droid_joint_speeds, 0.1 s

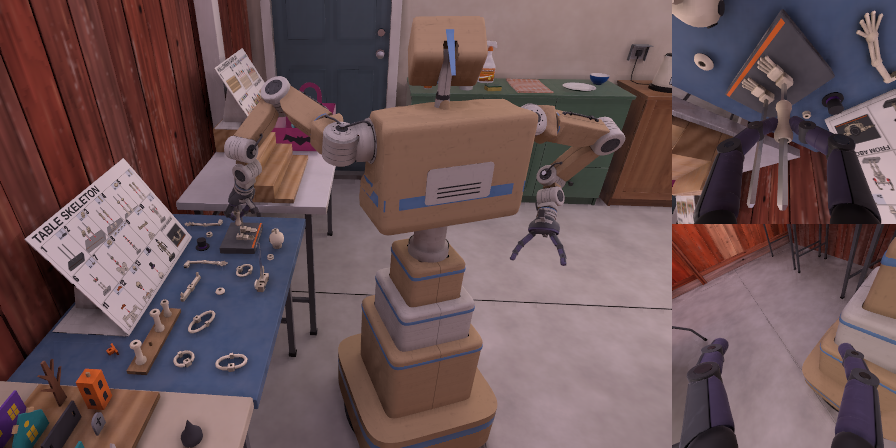R joints -36 81 -31 118 -62 14 71, -113 -325 54, -65 56 -51, 74 62 -26, 126, tips 0 -74 146, 0 74 147. L joints 108 17 118 119 64 -28 73, 311 563 118, 43 19 -88, -46 89 -3, 9, tips 0 13 145, 0 -13 146. Torso joints 437. Base. Camera -1024 586 881, 82 -23 -53, -27 -96 -1

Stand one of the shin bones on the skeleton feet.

[0.00, 0.00, 0.00, 0.00, 0.00, 0.00, 0.00, 0.00, 0.000, 0.000, 0.000, 0.000, 0.000, 0.000, -0.33, 0.07, 0.29, -0.23, -0.15, -0.25, 0.17, 1.00, 0.000, 0.000, 0.000, 0.000, 0.000, 0.000, 0.000, 0.000, 0.000, 0.00]
